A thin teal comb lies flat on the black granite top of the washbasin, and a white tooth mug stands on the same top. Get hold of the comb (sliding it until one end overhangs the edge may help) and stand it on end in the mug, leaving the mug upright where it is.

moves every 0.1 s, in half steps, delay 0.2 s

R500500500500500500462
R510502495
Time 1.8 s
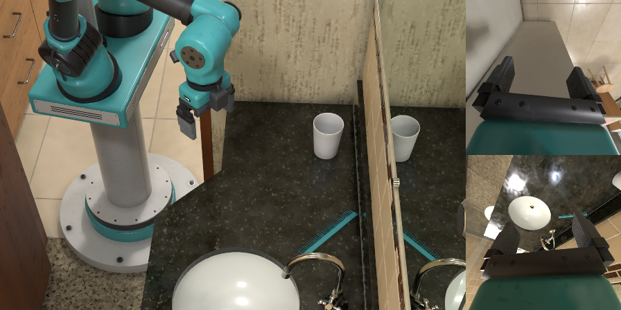C549 R482775514500600500570500572094 L517775705500600500524500597094

R525504489500498500500
R547512479500490500500
R568520470500478500500
R576524468500470500500
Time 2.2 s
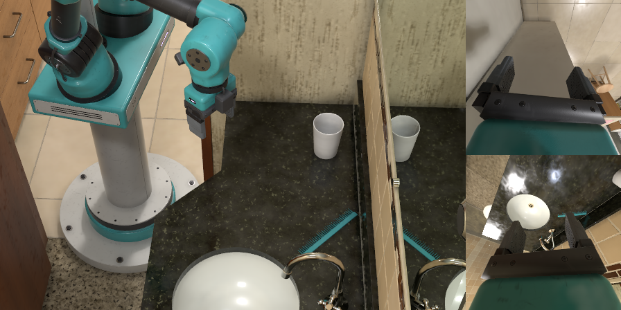C549 R486775512500600500568500573066 L517775705500600500524500597094

R572526468500466500500
R562526470500464500500
R561530473500464500500
R555530475498464498500
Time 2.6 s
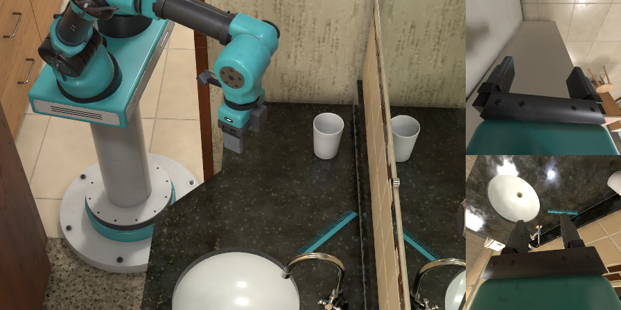C549 R501781505500600501550500587056 L517775705500600500524500597094

R553534475498464500500
R549538475500464500500
R549544477500464500500
R543542480500464500500
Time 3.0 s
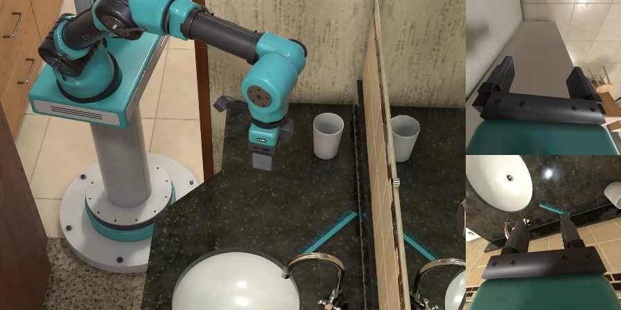C549 R515789499500600500520500598056 L517775705500600500524500597094

R541544482500464500500
R537546482500464498500
R537550484498464498500
R533552484498464500500
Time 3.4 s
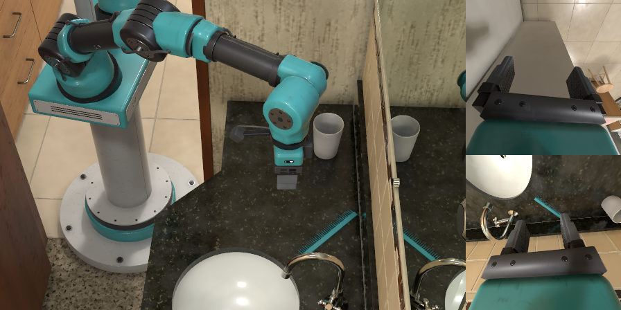C549 R524799494500600501493499600056 L517775705500600500524500597094

R531556486500464500500
R525558487500464500500
R521560489500464500500
R520562491500464500500
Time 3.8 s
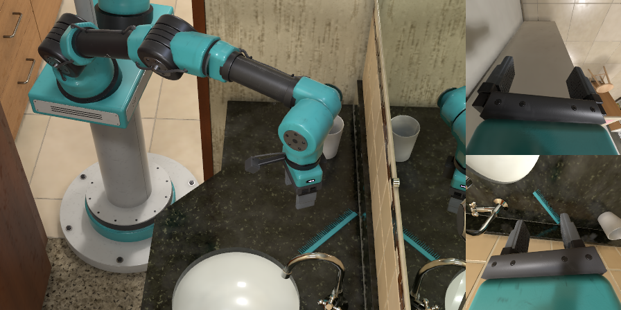C549 R530809492500600500469500595056 L517775705500600500524500597094

R518562491500464500500
R514568493500466500500
R510578495500468500500
R506576498500478500500
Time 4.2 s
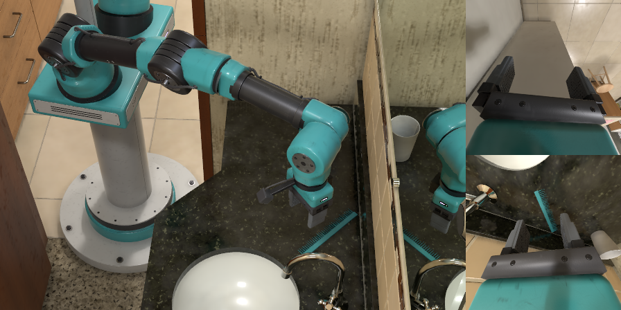C549 R534825489499600500441499581056 L517775705500600500524500597094

R504564498500490498500
R502542498
R502522500
R502508500
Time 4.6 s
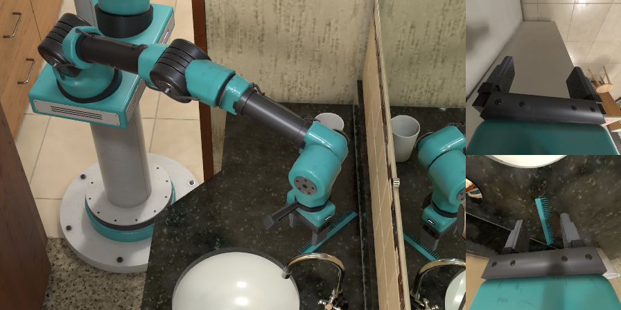C549 R535839489500600500433500574056 L517775705500600500524500597094

hold
hold
R500502500500500500494
R500514502
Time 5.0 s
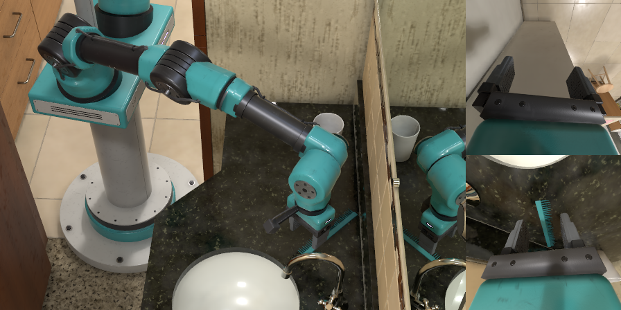C549 R535840489500600500433500574056 L517775705500600500524500597094

R500528504
R500544504
R500554504498500502500
R500552504
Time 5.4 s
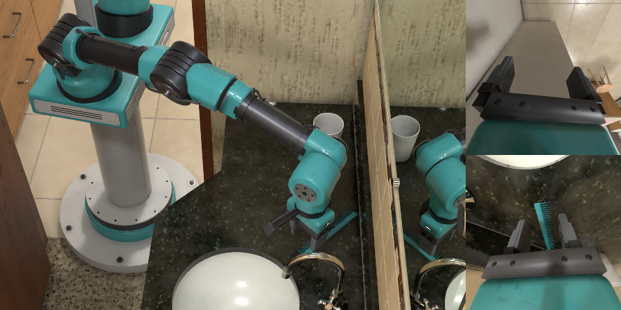C549 R535844489500600500433500574050 L517775705500600500524500597094

R500540502500500500500
R500522498
R500512498
hold
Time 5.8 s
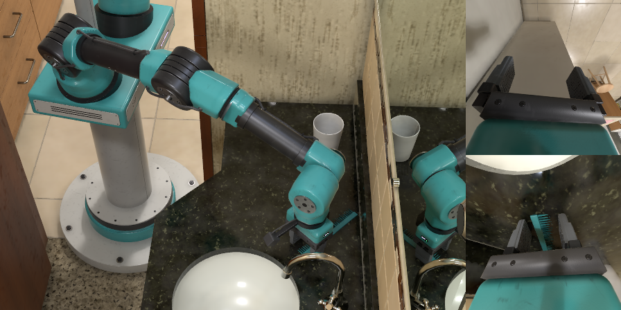C549 R535855490499600500433500574050 L517775705500600500524500597094

hold
R500504500500500500473
hold
hold
hold
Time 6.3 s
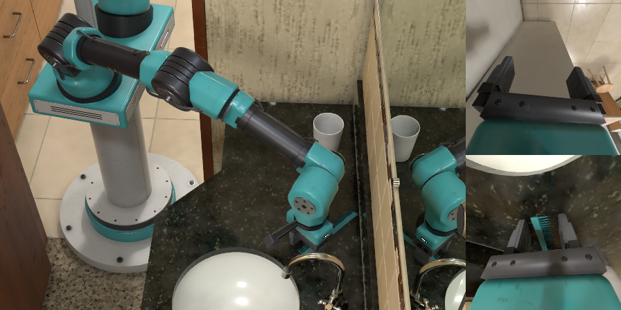C549 R535855490500600500433500574049 L517775705500600500524500597094

hold
hold
R500496500
R502480500
R502452504496496500500
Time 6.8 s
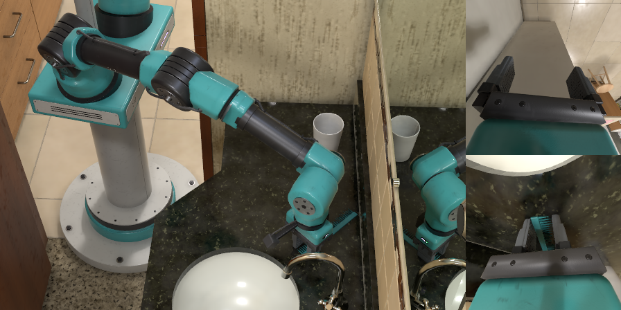C549 R535855490500600500433500574031 L517775705500600500524500597094

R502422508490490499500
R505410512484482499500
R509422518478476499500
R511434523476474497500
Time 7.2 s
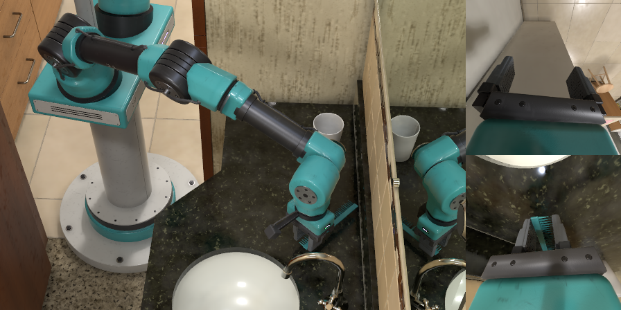C549 R536842491500600494429504570031 L517775705500600500524500597094

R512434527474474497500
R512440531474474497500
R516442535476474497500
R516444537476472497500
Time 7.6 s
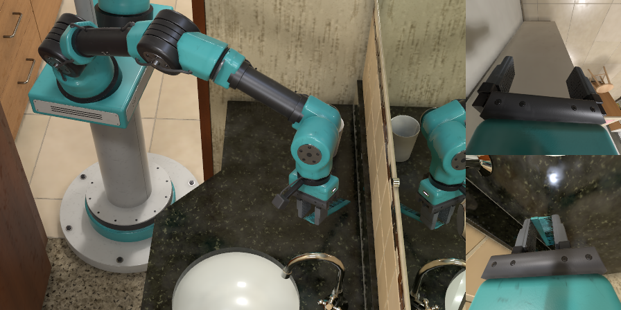C549 R538829495503598479418515556025 L517775705500600500524500597094

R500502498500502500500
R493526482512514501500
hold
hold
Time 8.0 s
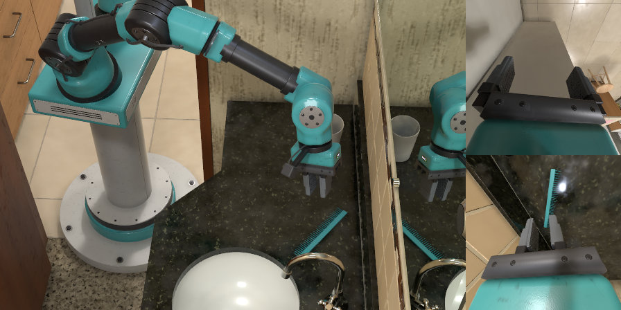C549 R540823499507595469413521545023 L517775705500600500524500597094

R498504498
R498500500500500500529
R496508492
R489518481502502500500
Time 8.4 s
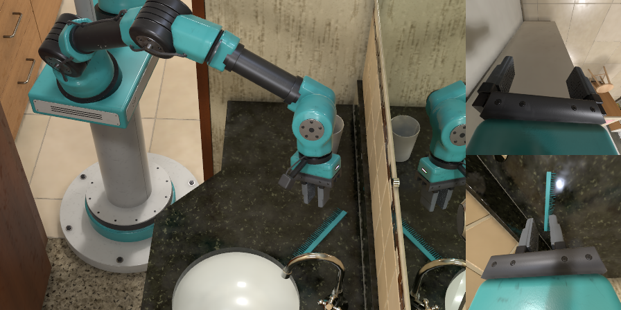C549 R539823499507595470413520546023 L517775705500600500524500597094

R482532467508506502500
R476544459514510501500
R476552459522514503500
R478552465526518503500
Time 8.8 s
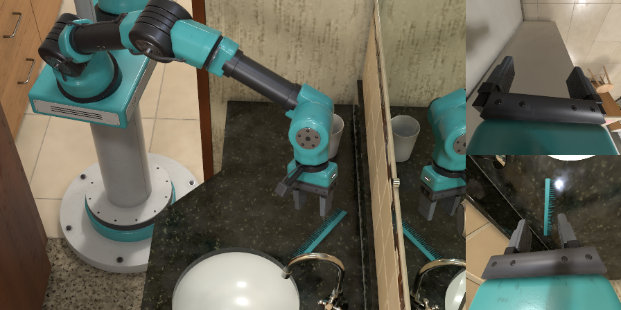C549 R537828494505596474415518549052 L517775705500600500524500597094

R485552477528518504500
R489548487528518504500
R494558494520514503500
R496564496
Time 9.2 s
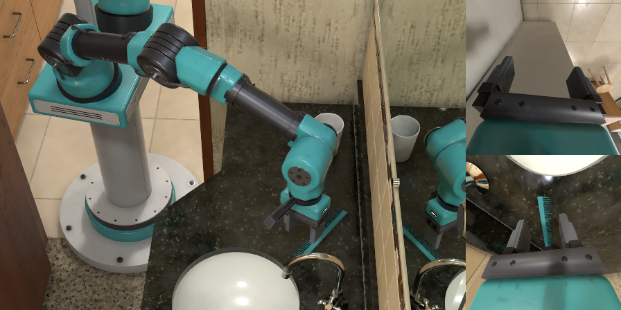C549 R532839487501600493422505562052 L517775705500600500524500597094

R498558498
R500546500500500500500
R502528500
R502516502
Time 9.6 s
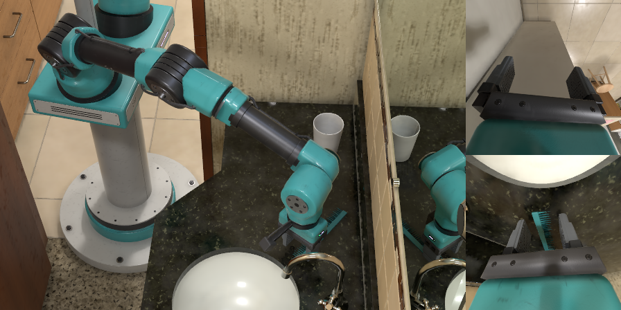C549 R531852487500600500425500566052 L517775705500600500524500597094

R500506500
hold
hold
R500504500500500500471
hold
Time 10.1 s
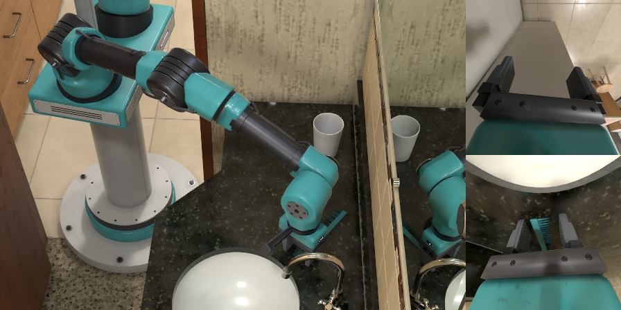C549 R532855487500600500425500566052 L517775705500600500524500597094

hold
hold
hold
hold
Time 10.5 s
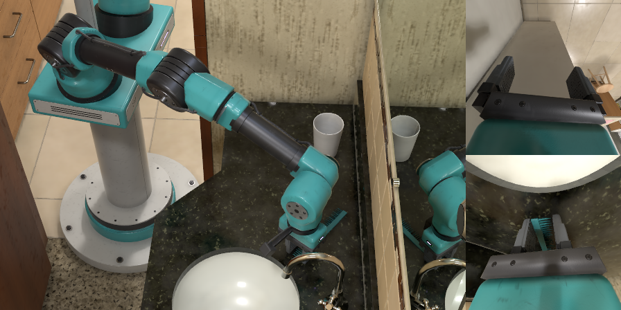C549 R532855487500600500425500566031 L517775705500600500524500597094

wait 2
R498488500
R496470502498498500500
R497444510492492498500
R499430518484484497500
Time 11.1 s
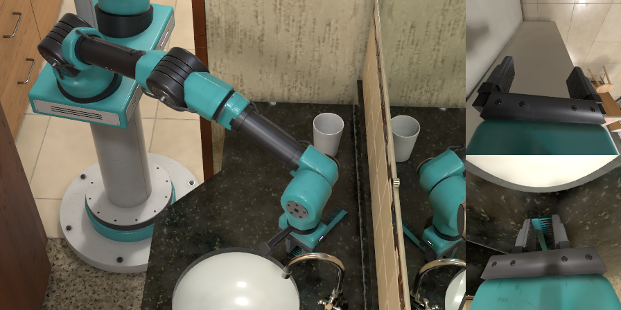C549 R531852487500600499424501565031 L517775705500600500524500597094

R503428522478478497500
R503440524476474497500
R504446528476474495500
R506446530476476495500
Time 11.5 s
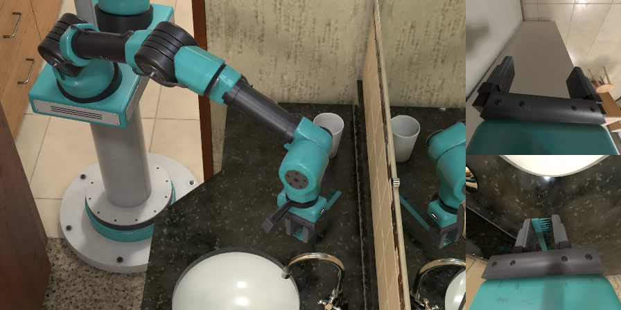C549 R531839491502599487417509554031 L517775705500600500524500597094

R510444535474476495500
R514446537474474497500
R514446541476474497500
R514450543476474495500
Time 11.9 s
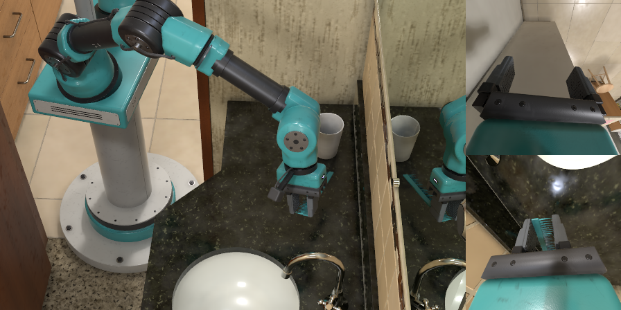C549 R533825499511594467408522532031 L517775705500600500524500597094

R515450545476474495500
R517452551476474495500
R517452555474476495500
R517456555476476495500
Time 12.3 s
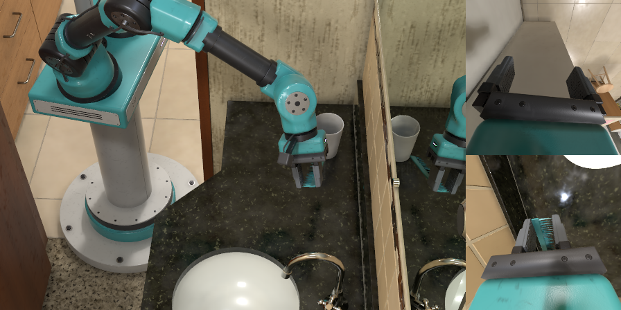C549 R537816508520587454404527511031 L517775705500600500524500597094

R517458555476474497500
R517460557476474497500
R519462555476474495500
R521466553476474495500
